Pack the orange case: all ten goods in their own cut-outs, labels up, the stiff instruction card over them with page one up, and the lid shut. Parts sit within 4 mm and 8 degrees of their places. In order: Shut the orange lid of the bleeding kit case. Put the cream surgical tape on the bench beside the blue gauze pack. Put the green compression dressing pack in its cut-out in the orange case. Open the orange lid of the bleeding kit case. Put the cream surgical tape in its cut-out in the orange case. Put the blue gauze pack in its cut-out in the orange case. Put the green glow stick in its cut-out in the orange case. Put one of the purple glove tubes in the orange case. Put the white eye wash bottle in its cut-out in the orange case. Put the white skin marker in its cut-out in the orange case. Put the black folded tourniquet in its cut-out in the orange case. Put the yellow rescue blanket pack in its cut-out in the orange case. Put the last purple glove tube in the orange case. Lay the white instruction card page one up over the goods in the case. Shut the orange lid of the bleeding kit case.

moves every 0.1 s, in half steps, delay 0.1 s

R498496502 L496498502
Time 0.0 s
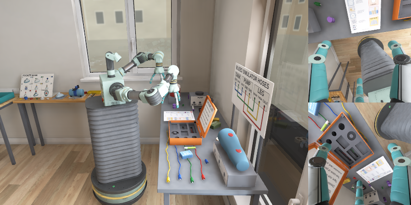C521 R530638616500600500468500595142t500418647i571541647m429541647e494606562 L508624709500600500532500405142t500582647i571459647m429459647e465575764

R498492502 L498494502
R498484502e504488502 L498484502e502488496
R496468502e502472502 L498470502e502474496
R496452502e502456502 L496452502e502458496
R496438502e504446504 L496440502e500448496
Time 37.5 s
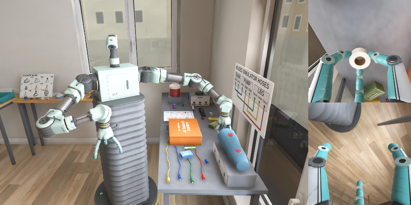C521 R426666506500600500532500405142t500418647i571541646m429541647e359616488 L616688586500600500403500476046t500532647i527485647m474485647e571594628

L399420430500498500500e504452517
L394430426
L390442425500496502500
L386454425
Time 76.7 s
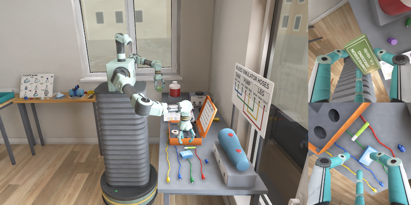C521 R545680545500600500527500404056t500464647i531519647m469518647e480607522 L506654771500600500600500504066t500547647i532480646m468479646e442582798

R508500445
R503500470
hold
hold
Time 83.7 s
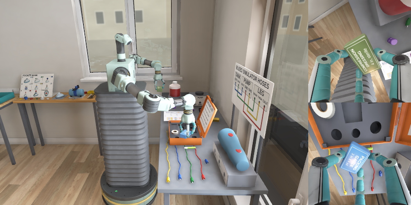C521 R552675568500600500582499443056t500453648i527516649m475516649e493605530 L506654771500600500600500504066t500547647i532480646m468479646e442583798

R506504587500454500500
R508512589500454500500
R508518589502454500500
R506522589502454500500
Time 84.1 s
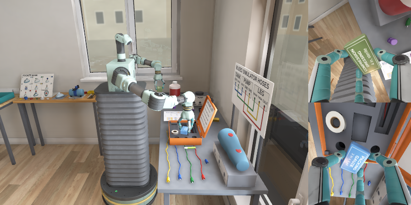C521 R553677584500600500594500467056t500453648i527516649m475516649e501606538 L506654771500600500600500504066t500547647i532480646m468479646e442583798

R505524581500456500500
R506524571500458498500e534522552
R506528553500468498500
R502532534502480498500
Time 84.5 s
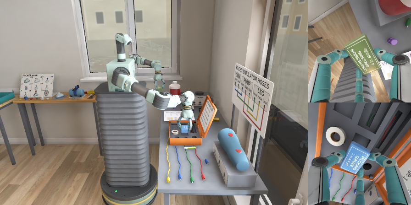C521 R555681596500600500600500491056t500453648i527516649m475516649e507609546 L506654771500600500600500504066t500547647i532480646m468479646e442582798

R500524516500490500500
R497512506500496500500
hold
R498498498
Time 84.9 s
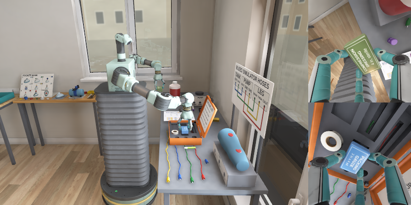C521 R555685599500600500600500495056t500453648i527516649m475516649e507611548 L506654771500600500600500504066t500547647i532480646m468479646e442582798

R498498498
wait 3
R496498496
hold
hold
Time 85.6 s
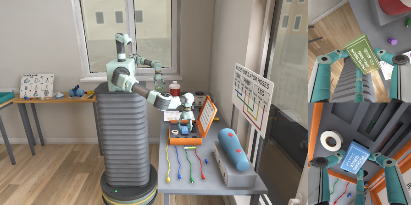C521 R555685598500600500600500495056t500453648i527516649m475516649e507611548 L506655771500600500600500504066t500547647i532480646m468479646e442582798

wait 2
R498498500
R500504500500502500500
R500508500
R500512500
R500512500
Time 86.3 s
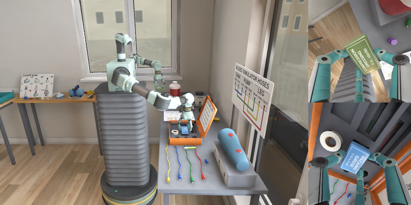C521 R555686598500600500600500494056t500453648i527516649m475516649e507611549 L506654771500600500600500504066t500547647i532480646m468479646e442582798

R498512498
R496512498
R496508498
hold
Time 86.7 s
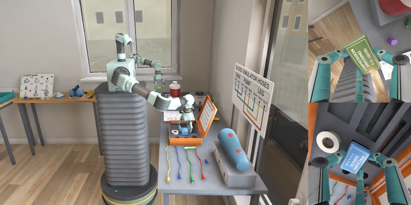C521 R555688598500600500600500494056t500453648i527516649m475516649e507613549 L506655771500600500600500504066t500547647i532480646m468479646e442582798

hold
hold
Rt500502500m501498500
Rt500501500i500499500m500499500
Rt500499500i501501500m499501500
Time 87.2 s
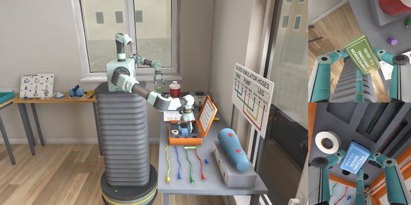C521 R555689598500600500600500494056t500453648i527516649m475516649e507613549 L506654771500600500600500504066t500547647i532480646m468479646e442582798

Rt500497500i503502500m498501500
Rt500496500i504502500m496502500
Rt500494500i507504499m493503499
Rt500489499i517509498m482509498
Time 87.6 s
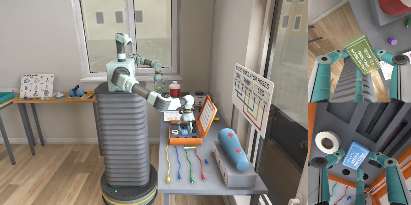C521 R555689598500600500600500494065t500449648i531518649m472518649e507613549 L506654771500600500600500504066t500547647i532480646m468479646e442582798

Rt500493499i514508498m484508498
Rt500498499i509505498m489505498
Rt500502499
Rt500503499i500500499
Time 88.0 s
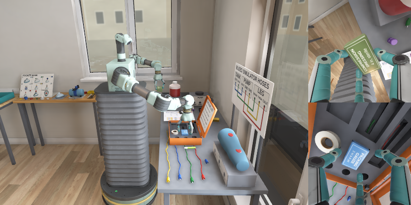C521 R555689598500600500600500494088t500445647i544525647m457525647e507613549 L506654771500600500600500504066t500547647i532480646m468479646e442582798

Rt500504500
Rt500505500
Rt500505500
hold
hold
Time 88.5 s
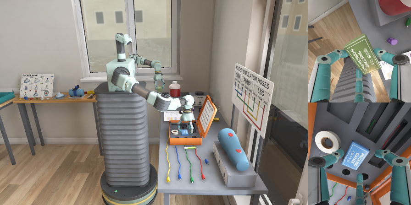C521 R555689598500600500600500494084t500450647i543525647m457525647e507613549 L506654771500600500600500504066t500547647i532480646m468479646e442582798

hold
R498496500
R498490500
R500482500
R500468500
R498446500
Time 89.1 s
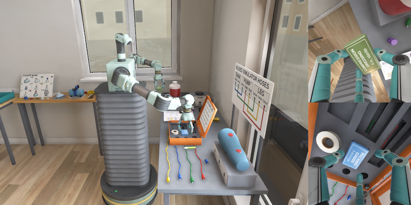C521 R555686599500600500600500494084t500450647i543525647m457525647e507611549 L506655771500600500600500504066t500547647i532480646m468479646e442582798

R498436498500506500500
R499440492500518500500
R497458488500532500500
R498476486500542500500
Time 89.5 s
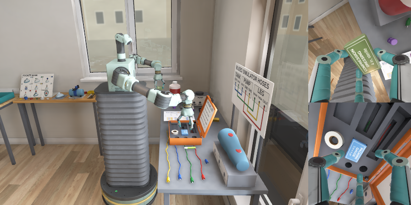C521 R555677598500600500599500486084t500450647i543525647m457525647e508606547 L506654771500600500600500504066t500547647i532480646m468479646e442582798

R498486484500548500500
R498494484502550500500
R498496484502550500500e491516495
R498496484500550500500e492516497
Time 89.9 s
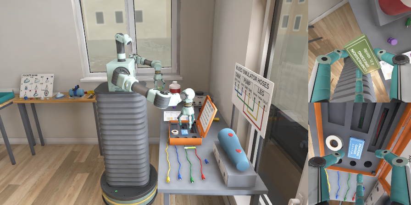C521 R555676595500600500590500456084t500450647i543525647m457525647e506607545 L506654771500600500600500504066t500547647i532480646m468479646e442582798

R498494484500548500500
R500494484500548500500
R498496484500548500500
R498498486500550500500
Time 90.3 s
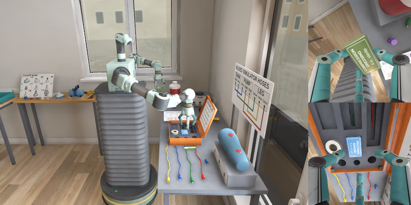C521 R555676593500600500574500433084t500450647i543525647m457525647e505609544 L506655771500600500600500504066t500547647i532480646m468479646e442582798

R498498486500550500500
R496496485500550500500
R498496484500550498500
R498496484500550498500
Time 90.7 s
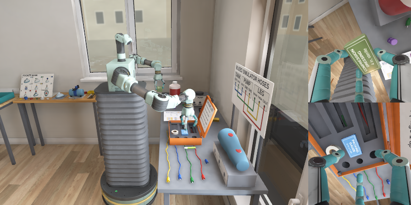C521 R555675591500600500555500416084t500450647i543525647m457525647e504610543 L506655771500600500600500504066t500547647i532480646m468479646e442582798

R498496484500548500500
R498496482500548500500
R498496482500548500500e492516499
R498498482500550500500
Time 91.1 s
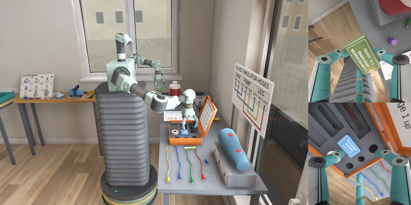C521 R555675588500600500526500403084t500450647i543525647m457525647e502612542 L506654771500600500600500504066t500547647i532480646m468479646e442582798

R498496484500550500500
R498496484500550500500
R498496484500550500500
R498496484500550500500
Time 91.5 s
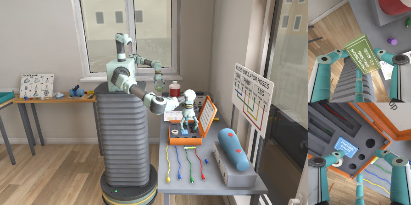C521 R555675586500600500500500400084t500450647i543525647m457525647e501614541 L506654771500600500600500504066t500547647i532480646m468479646e442582798

R498498482500548500500
R498498482500548500500e496498496
R498498482500550500500e496498496
R498496482500550500500
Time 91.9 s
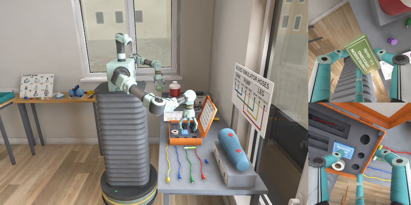C521 R556675583500600500469500405084t500450647i543525647m457525647e499614540 L506654771500600500600500504066t500547647i532480646m468479646e442582798

R498498484500550500500
R498498484500548500500
R500498484500548498500e498498496
R500498482500550498500e497496494
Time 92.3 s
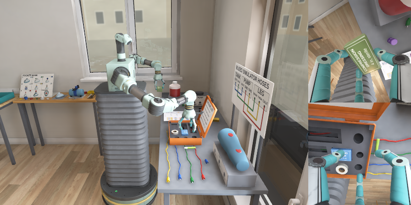C521 R556675580500600500443500418084t500450647i543525647m457525647e498615539 L506655771500600500600500504066t500547647i532480646m468479646e442582798

R498498482500550500500
R498498482500550500500
R498498484500548500500
R498500484500548500500
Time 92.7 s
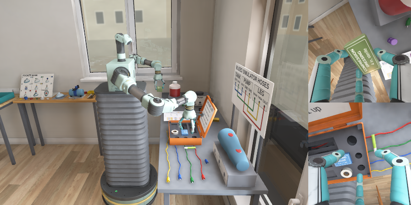C521 R556675578500600500424500435084t500450647i543525647m457525647e497615538 L506654771500600500600500504066t500547647i532480646m468479646e442582798

R496500483500550500500e496498496
R496502483500550500500
R498502484500550500500
R498502482500548500500
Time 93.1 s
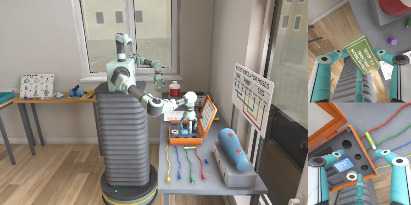C521 R556675575500600500408500462084t500450647i543525647m457525647e496615537 L506654771500600500600500504066t500547647i532480646m468479646e442582798

R498502482500550500500e494500495
R498502482500550500500e496496496
R498500484500550500500
R498500484500548500500
